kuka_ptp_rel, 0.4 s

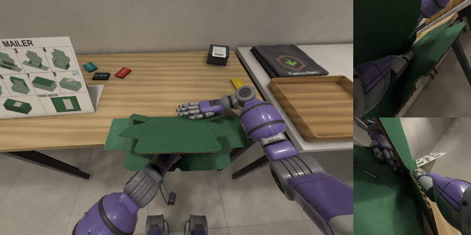R joints 57 22 -20 71 87 -83 -80, 507 -96 758, -1 38 -93, 3 93 38, 26, tips 49 107 72, 27 143 97, 4 153 102, -18 145 98. L joints 11 21 -38 126 -16 -45 23, 354 3 735, 31 -15 -94, -84 43 -35, 30, tips 56 -104 74, 27 -144 97, 4 -154 102, -18 -145 97. Torso joints 393. Base. Head 0 55. Camera 170 0 1261, 57 0 -82, 0 -100 0

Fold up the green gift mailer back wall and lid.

R: PTP_REL {A1 -0.02, A2 0.02, A3 0.01, A4 0.10, A5 0.01, A6 -0.01, A7 0.08}
R: GRIP(40.3)
R: SET_thumb({thumb_x 3.1, thumb_y -3.6, thumb_z 1.7})
L: GRIP(14.0)
L: SET_index({index_x 1.1, index_y 0.1, index_z 0.2})
